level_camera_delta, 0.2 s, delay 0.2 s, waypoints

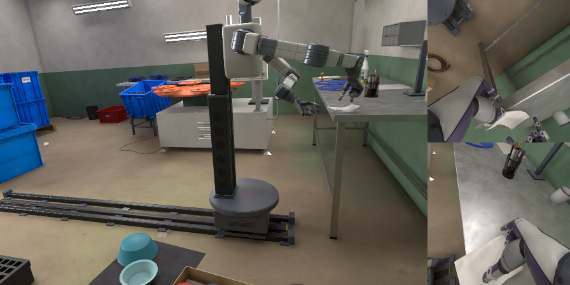R 710 294 1532, -31 95 9, 82 21 54, 72, tips 15 -12 123, 15 106 124, 6 44 74, -10 40 67, -21 39 60. L 573 344 1585, 97 0 -26, 1 -100 3, 2, tips 15 -34 124, 16 -60 126, 6 -44 74, -10 -40 66, -21 -39 59. Base. Camera 1146, -2 30 95, 100 7 0

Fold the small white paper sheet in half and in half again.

R490515484500500500499t500500500i500500500m500501501r500500499l500500500 L501501500500500500501t500500500i500499500m500501499r500499499l500500500 B500500500
